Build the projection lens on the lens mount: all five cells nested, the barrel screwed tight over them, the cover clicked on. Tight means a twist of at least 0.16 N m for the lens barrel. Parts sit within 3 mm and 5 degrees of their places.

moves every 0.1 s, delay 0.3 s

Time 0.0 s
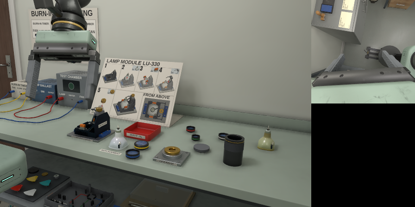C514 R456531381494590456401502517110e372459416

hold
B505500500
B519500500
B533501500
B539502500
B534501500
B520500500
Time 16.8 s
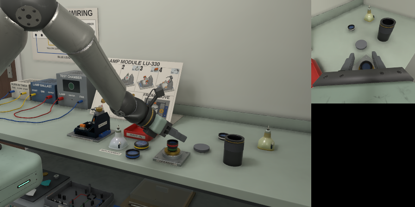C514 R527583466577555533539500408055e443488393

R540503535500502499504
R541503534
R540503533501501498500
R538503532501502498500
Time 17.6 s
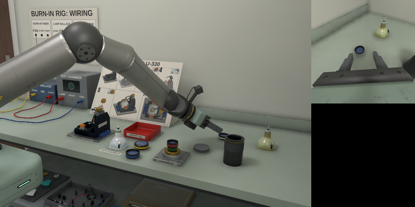C514 R562586495580552530535500406058e459508425

R501499501500500499497
hold
hold
hold
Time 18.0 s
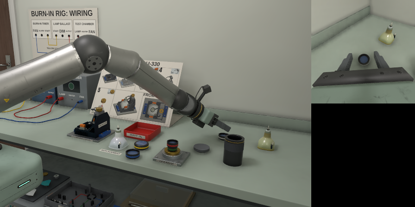C514 R569587501580552529534500406063e460514432

hold
R504507501
R508513503
R509518503
R506518502
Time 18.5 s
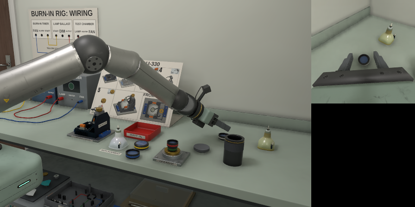C514 R569587501581551529534500406060e460515432

R503516501
R501511501
R500506499
hold
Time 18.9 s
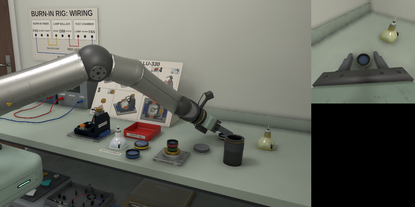C514 R572594502581551529534500406060e463521434

R500500500
R500499500500500501470
R500500500
hold
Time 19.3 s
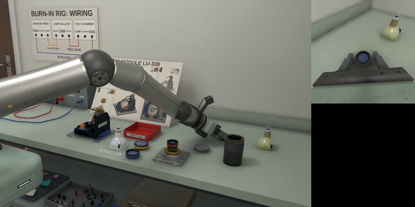C514 R572597502581551529534500406060e463524434

hold
R500499501
R499493500
R497485498
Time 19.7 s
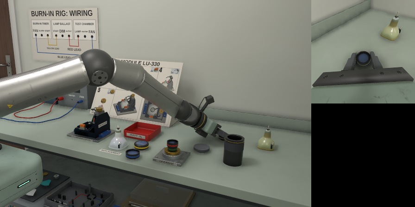C514 R573597502580552529534500406041e463524435

R488482489
R477483480
R467485472
R460489469500501500500
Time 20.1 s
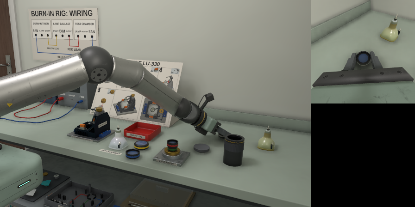C514 R572593502580552529534500406041e462521434

R458491467
R458491466e484472461
R458491466
R458491466
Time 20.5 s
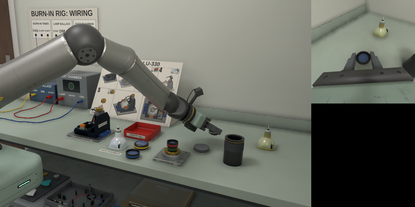C514 R558587491581551529534500406041e458506420

R458491466
R459492466500501500500
R464494471
R470496477
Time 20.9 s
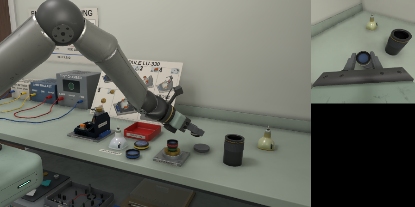C514 R540583476581551529533500406041e450494405

R479499482
R486502488
R493502495
hold
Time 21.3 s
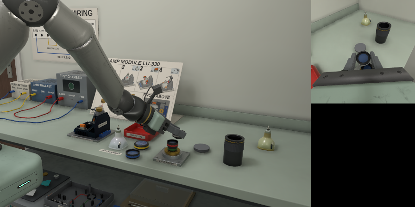C514 R524580463581551528533500406041e440485395

hold
hold
R501503500
R501505500
R501505500
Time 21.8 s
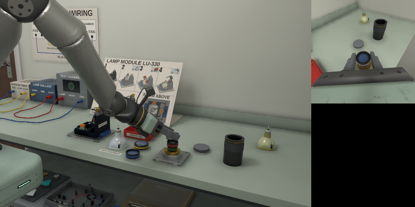C514 R520580460581551528533500405041e438484393

R500504500
R500504500
R500504500
R500503500
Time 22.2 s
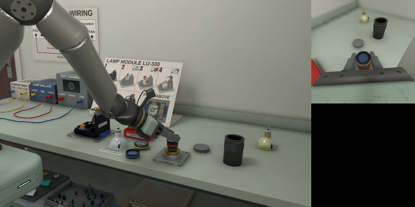C514 R520582460581551528533500405041e439485392

hold
hold
R500502500500500501515
hold
R500501500500500500500
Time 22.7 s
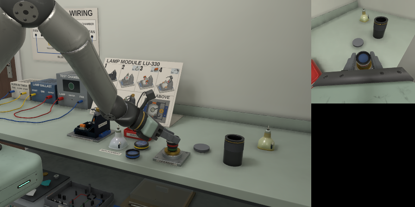C514 R520583460581551528533500405041e440486392

hold
R498495500
R496487500500501501500
R485488499499502503500
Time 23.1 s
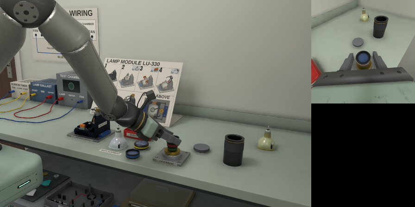C514 R520584460581552528533500406056e440486392

R468499499498502505506
R456508499498502506500
R453511499498503506500
R454511500498503507500
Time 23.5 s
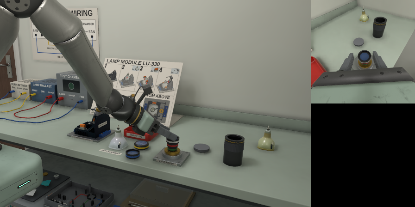C514 R515580460580554526531500405058e436481394

R456510500498503506500
R462509500499503505503
R473507500499502504500
R484504500499501503500
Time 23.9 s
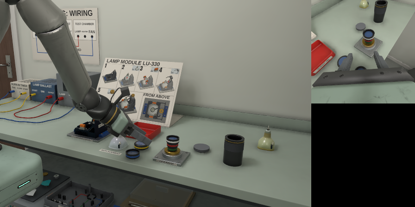C514 R495584460575562521527500404062e428475399

hold
hold
hold
R504506501
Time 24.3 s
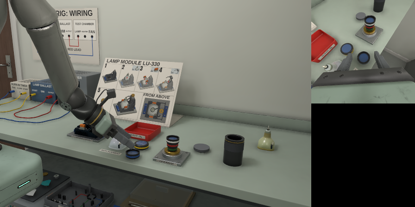C514 R484587460573566518525500403065e424472403

R508513502
R508518502
R505519501
R503516501
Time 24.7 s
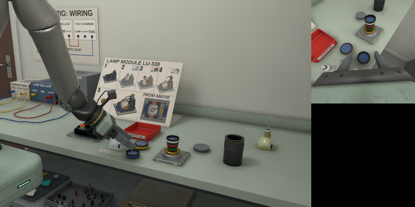C514 R485589460573566518525500403065e426473403

R501511500
R499505500
R500502500
hold
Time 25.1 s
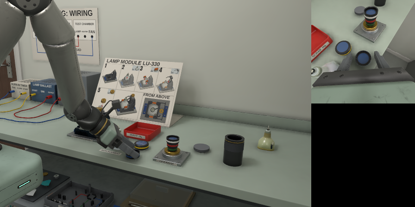C514 R487596461573566519525500403065e436480402

R500500500500500500470
hold
hold
hold
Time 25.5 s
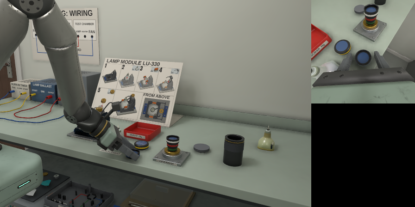C514 R487597460573566518525500403065e438482402

R500499500
R500493500
R501486500
R506477499e477483498
R513471500
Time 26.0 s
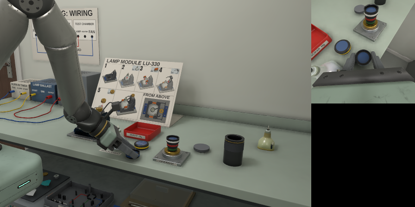C514 R487597460573566518525500403046e437481402

R525471500
R537475500
R545479499
R545481499
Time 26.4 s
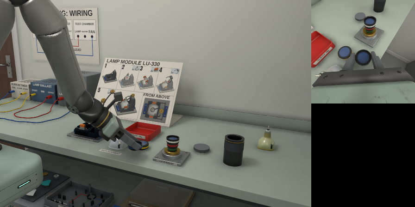C514 R490588460573566518525500403046e428474402

R542484499
R536488500
R524498500
R511507500
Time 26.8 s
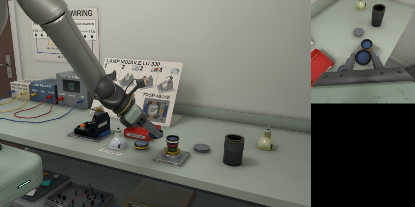C514 R508578460572566518525500403046e425473403

R504506499
R501502500
hold
hold
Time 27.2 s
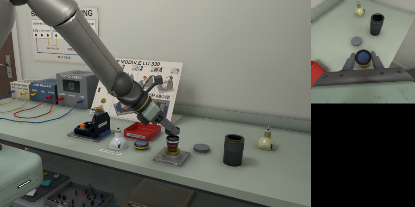C514 R519577460572566518525500403046e430475403

R500503500
R500505500
R500506499
R500505499
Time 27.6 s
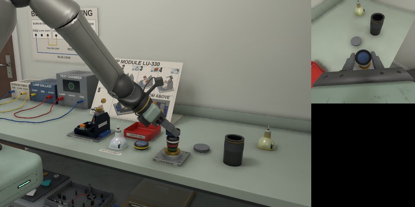C514 R520577460573566518525500403046e430476403

R500504500
R500504500
hold
hold
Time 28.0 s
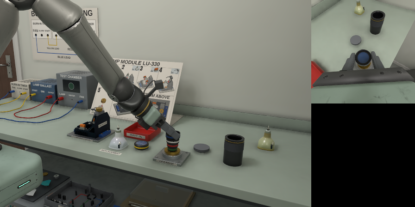C514 R520580460573566518525500403046e432477402

R500502500500501500515
R500502500500501500514
hold
hold
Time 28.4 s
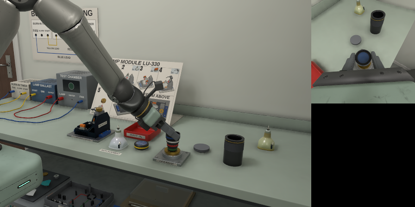C514 R520580460573566518524500403051e433478402

R500498500500499500500
R500492500500498501500
R499485501500496501500
R496484503499491501500
R494487505499486501500
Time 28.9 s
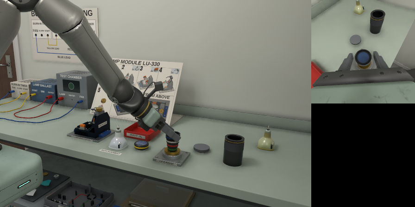C514 R520580460573566518524500403060e433478402

R490491507499484501500
R487495509499483501504
R483498512499483501500
R482500512499483501500
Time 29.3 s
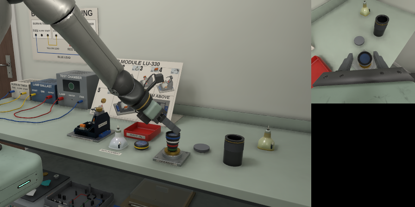C514 R518574461569567527537500407060e427474402

R481501512499483502500
R481501511499483502500
R481501511499483501500
R481502511499483501500
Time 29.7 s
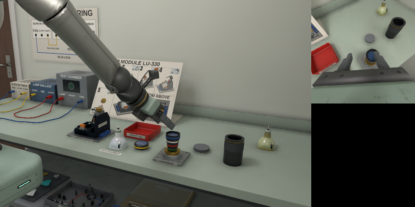C514 R511573466559569542559498420064e425473396

R482503511499483502500e502502497
R484504510499483502500e503501501
R485505509499483501500e505503501
R486508507499484502500e507504501
